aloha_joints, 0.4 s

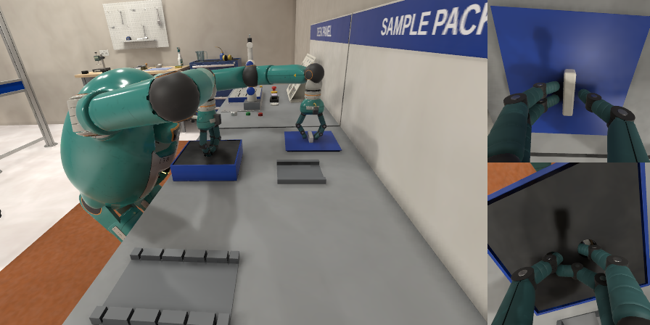R joints 122 50 -74 131 103 -85 26, 322 -36 906, -2 2 -100, 15 99 1, 2, tips 0 -15 147, 12 19 148, -12 -11 128. L joints 108 55 -69 64 -90 94 -139, 644 234 880, 0 0 -100, -99 -13 0, 28, tips 0 23 145, 12 -22 146, -12 -22 147. Torso joints 380. Base. Camera 643 -785 1247, -24 87 -43, 97 24 -5
[1.892, 0.956, -1.196, 1.120, -1.567, 1.642, -2.422, 0.22, 0.000, 0.023, 0.145, 0.012, -0.022, 0.146, -0.012, -0.022, 0.147, 2.126, 0.877, -1.284, 2.284, 1.800, -1.490, 0.453, 0.02, 0.000, -0.015, 0.147, 0.012, 0.019, 0.148, -0.012, -0.011, 0.128, 0.380, 0.000, 0.000, 0.000]

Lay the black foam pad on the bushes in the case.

[1.887, 0.956, -1.197, 1.121, -1.568, 1.637, -2.422, 0.22, 0.000, 0.022, 0.145, 0.012, -0.022, 0.146, -0.012, -0.022, 0.146, 2.132, 0.864, -1.295, 2.290, 1.782, -1.496, 0.471, 0.00, 0.000, -0.006, 0.144, 0.012, 0.008, 0.145, -0.012, -0.012, 0.128, 0.380, 0.000, 0.000, 0.000]
